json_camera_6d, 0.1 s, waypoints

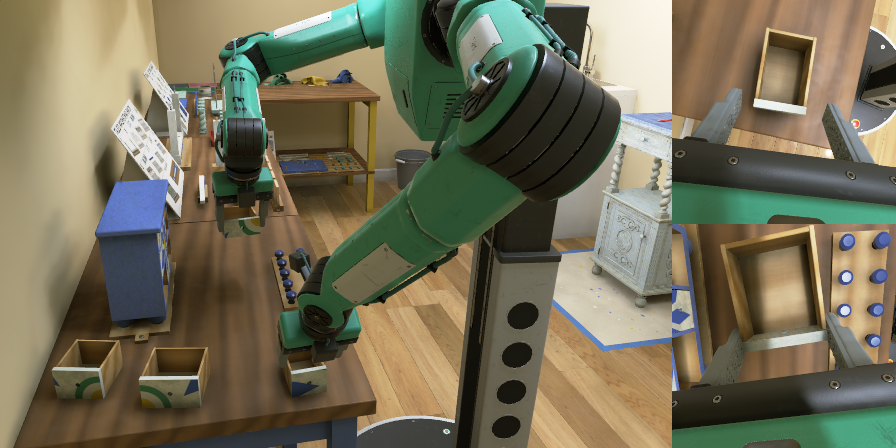R -195 -3 1202, -13 74 66, 94 -12 32, 74. L -40 205 922, -17 57 81, 96 -10 27, 79. Base. Camera 625, 1 -92 -39
{"right": {"position": [-0.195, -0.003, 1.202], "rotation": [-0.321, -0.659, 0.680, 0.938, -0.123, 0.324], "gripper": 0.074}, "left": {"position": [-0.040, 0.205, 0.922], "rotation": [-0.236, -0.817, 0.526, 0.957, -0.103, 0.270], "gripper": 0.079}, "base": [0.000, 0.000, 0.000]}

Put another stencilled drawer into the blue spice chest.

{"right": {"position": [-0.204, -0.014, 1.214], "rotation": [-0.502, -0.625, 0.598, 0.843, -0.200, 0.499], "gripper": 0.064}, "left": {"position": [-0.040, 0.204, 0.922], "rotation": [-0.240, -0.814, 0.530, 0.957, -0.105, 0.272], "gripper": 0.079}, "base": [0.000, 0.000, 0.000]}
